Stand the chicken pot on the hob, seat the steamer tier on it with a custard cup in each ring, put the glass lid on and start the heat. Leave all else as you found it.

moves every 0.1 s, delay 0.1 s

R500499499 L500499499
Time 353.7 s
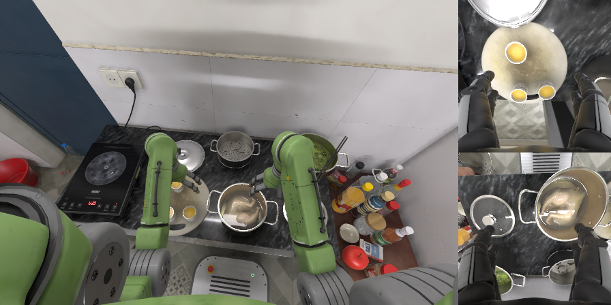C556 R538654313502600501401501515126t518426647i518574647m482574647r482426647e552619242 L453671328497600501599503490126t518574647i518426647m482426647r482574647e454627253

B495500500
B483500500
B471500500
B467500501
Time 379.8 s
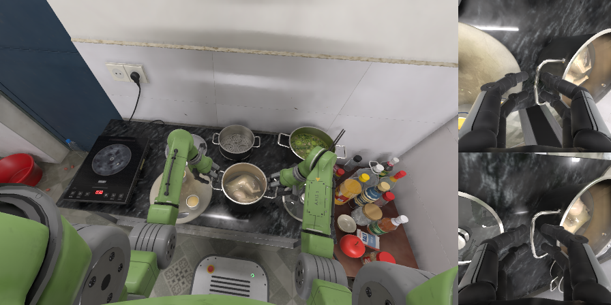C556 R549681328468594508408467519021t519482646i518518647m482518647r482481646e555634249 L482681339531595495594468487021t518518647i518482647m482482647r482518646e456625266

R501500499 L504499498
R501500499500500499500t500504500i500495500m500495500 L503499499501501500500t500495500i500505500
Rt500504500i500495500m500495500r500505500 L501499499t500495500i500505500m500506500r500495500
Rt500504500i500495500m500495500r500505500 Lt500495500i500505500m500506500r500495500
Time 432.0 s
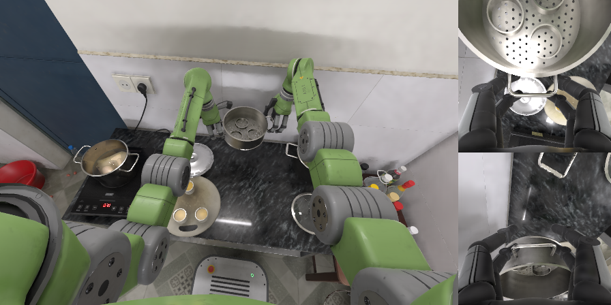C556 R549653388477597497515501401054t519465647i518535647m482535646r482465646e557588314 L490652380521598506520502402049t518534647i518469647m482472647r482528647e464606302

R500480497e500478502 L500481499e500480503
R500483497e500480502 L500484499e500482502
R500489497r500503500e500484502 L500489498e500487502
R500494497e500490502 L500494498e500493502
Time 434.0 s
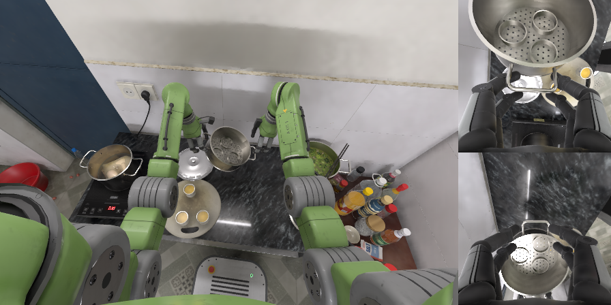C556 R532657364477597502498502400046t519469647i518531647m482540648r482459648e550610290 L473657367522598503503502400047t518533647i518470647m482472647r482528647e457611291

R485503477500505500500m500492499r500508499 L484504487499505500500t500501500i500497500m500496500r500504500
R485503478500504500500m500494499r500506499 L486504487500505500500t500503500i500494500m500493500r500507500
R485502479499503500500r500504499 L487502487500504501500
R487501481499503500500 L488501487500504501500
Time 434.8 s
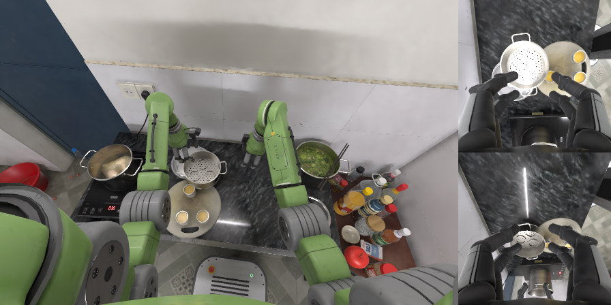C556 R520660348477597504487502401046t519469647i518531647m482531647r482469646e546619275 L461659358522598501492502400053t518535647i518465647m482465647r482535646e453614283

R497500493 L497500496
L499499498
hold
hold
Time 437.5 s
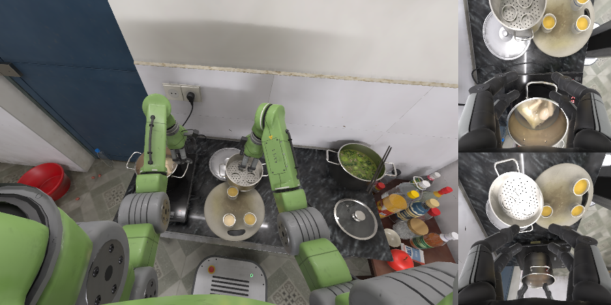C556 R519660346478597504486501401046t519469647i518531647m482531647r482469646e549620273 L460659357522598500491502400053t518535647i518465647m482465647r482535646e456614282

B496564501
B496562501
B496561501
B496558501
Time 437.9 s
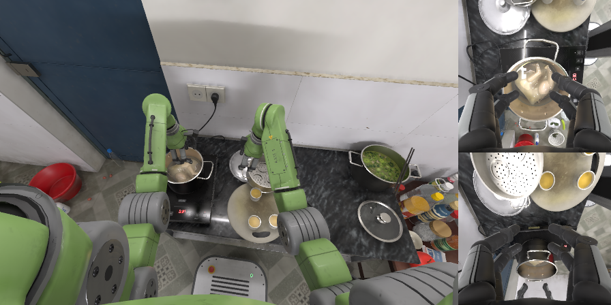C556 R519660346478597504486501401046t519469647i518531647m482531647r482469646e549620273 L460660357522598500491502400053t518535647i518465647m482465647r482535646e456614282

B496555500
B497550500
B497545501
B497540501
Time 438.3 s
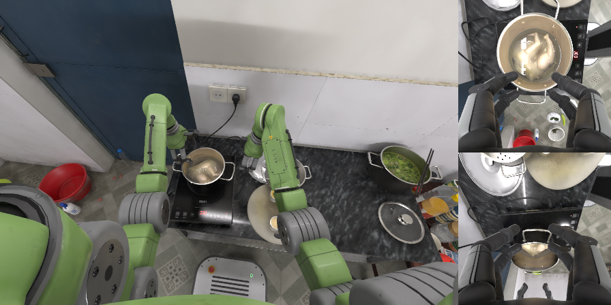C556 R519660346478597504486501401046t519469647i518531647m482531647r482469646e549620273 L461660357522598500491502400053t518535647i518465647m482465647r482535646e456614282

B498534500
B498528500
B498521501
B499515501
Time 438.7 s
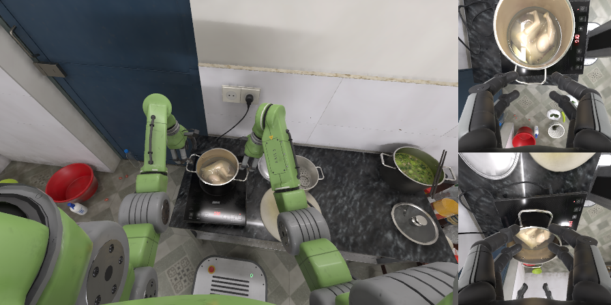C556 R519660346478597504486501401046t519469647i518531647m482531647r482469646e548620273 L461660357522598500491502400053t518535647i518465647m482465647r482535646e455614282

B500507500
hold
hold
hold
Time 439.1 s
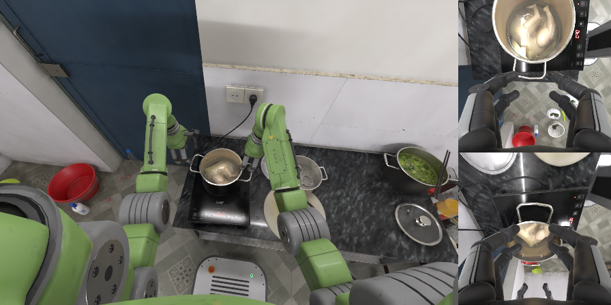C556 R519660346478597504486501401046t519469647i518531647m482531647r482469646e547620273 L461660357522598500491502400053t518535647i518465647m482465647r482535646e453614282

hold
hold
hold
hold
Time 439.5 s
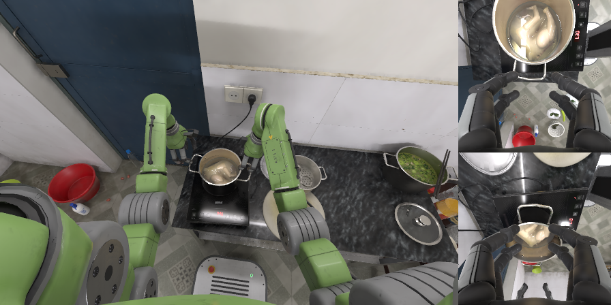C556 R519660346478597504486501401046t519469647i518531647m482531647r482469646e545620273 L460659357522598500491502400053t518535647i518465647m482465647r482535646e452614282

hold
hold
hold
B500495500
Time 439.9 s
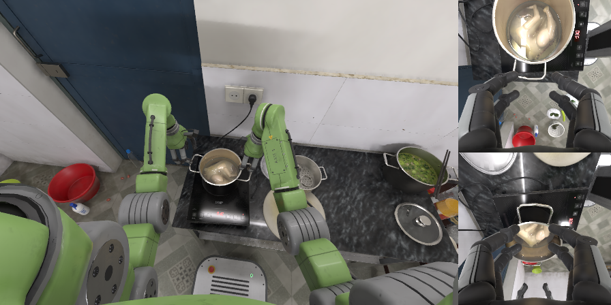C556 R519660346478597504486501401046t519469647i518531647m482531647r482469646e546620273 L460660357522598500491502400053t518535647i518465647m482465647r482535646e452614282

B500488500
B500480500
B500473500
B500465500
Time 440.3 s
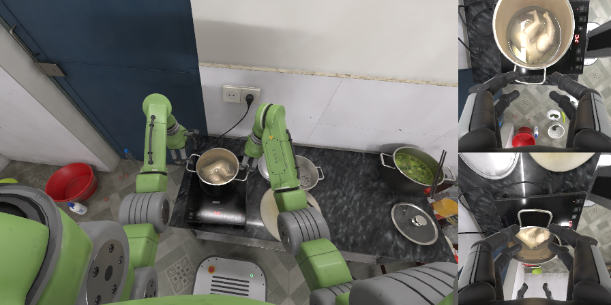C556 R520660346478598504486501401046t519469647i518531647m482531647r482469646e546620273 L461660357522598500491502400053t518535647i518465647m482465647r482535646e453614282

B500458500
B500452500
B500446500
B500442500
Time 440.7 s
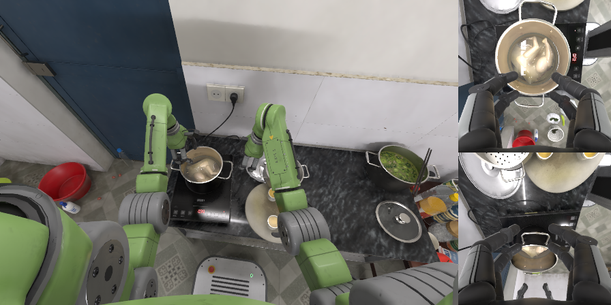C556 R519660346478597504486501401046t519469647i518531647m482531647r482469646e544620273 L461660357522598500491502400053t518535647i518465647m482465647r482535646e450614282

B500438499
B500436499
B500433500
B500432500
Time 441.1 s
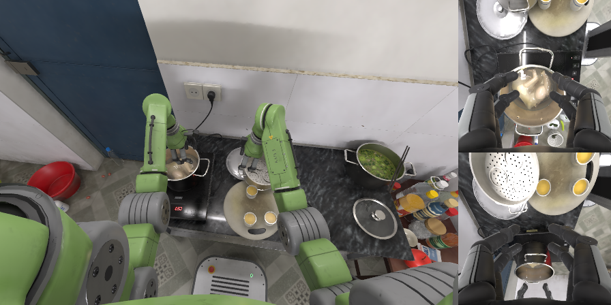C556 R519660346478597504486501401046t519469647i518531647m482531647r482469646e543620273 L460660357522598500491502400053t518535647i518465647m482465647r482535646e449614282

B500432500
B500433500
B500435500
B500438499
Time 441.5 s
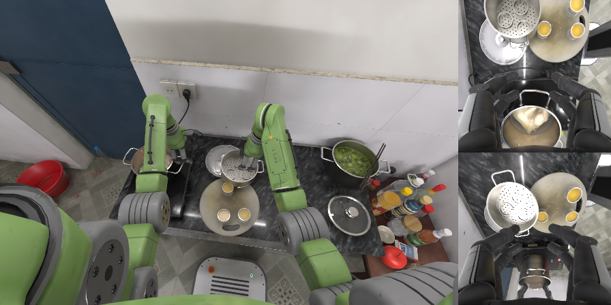C556 R518660346478597504486501401046t519469647i518531647m482531647r482469646e542620273 L460659357522598500491502400053t518535647i518465647m482465647r482535646e449614283

B500441499
B500446500
B500452500
B500457500
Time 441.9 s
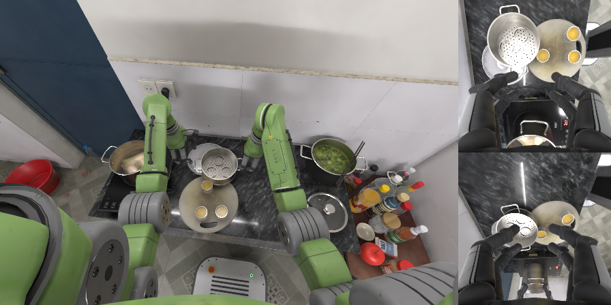C556 R518660346477597504486501401046t519469647i518531647m482531647r482469646e542620273 L460659357521598500491502400053t518535647i518465647m482465647r482535646e449614282

B500464500
B500471500
B500479500
B500487500
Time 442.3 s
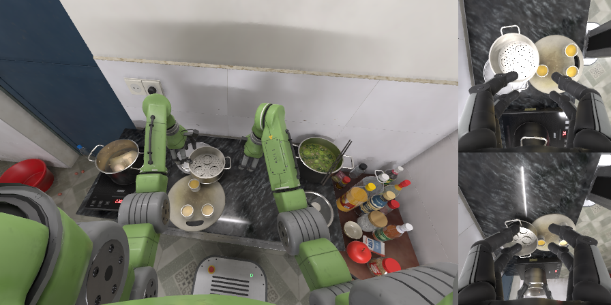C556 R518660346477597504486501401046t519469647i518531647m482531647r482469646e543620273 L459659357521598500491502400053t518535647i518465647m482465647r482535646e450614282

hold
hold
hold
hold
